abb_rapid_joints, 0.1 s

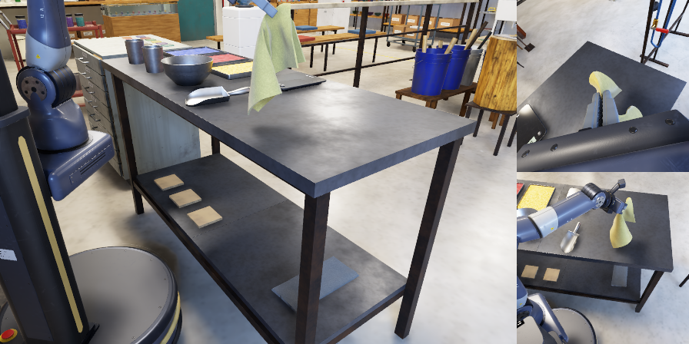R joints 85 19 72 2 38 -2, 113 -596 1165, 8 -78 -62, -99 -11 0, 4. Torso joints 426. Camera -834 -723 1234, 88 14 -46, 16 -99 0
MoveAbsJ [85.3,18.6,71.7,1.6,38.1,-2.2], vmax, fine, tool0;
g_MoveTo 4.4;
Set_torso [425.7];

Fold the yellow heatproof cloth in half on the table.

MoveAbsJ [81.6,15.4,74.9,-19.2,39.2,23.9], vmax, fine, tool0;
g_MoveTo 3.0;
